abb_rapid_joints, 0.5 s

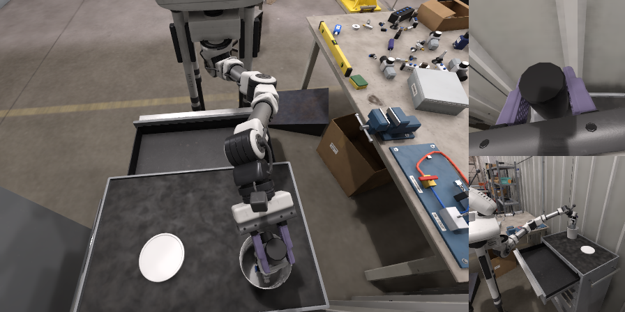R joints -28 104 74 49 124 62 143, 1073 81 363, 85 19 -50, 22 -98 0, 40. Torso joints 616. Camera 1127 2 819, -55 4 -83, 9 100 -2
MoveAbsJ [-28.3,104.2,73.7,48.8,124.4,61.6,142.6], vmax, fine, tool0;
g_MoveTo 39.7;
Set_torso [616.4];

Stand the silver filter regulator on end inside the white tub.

MoveAbsJ [-31.0,99.6,74.1,55.2,128.8,60.7,138.2], vmax, fine, tool0;
g_MoveTo 29.8;
Set_torso [617.2];
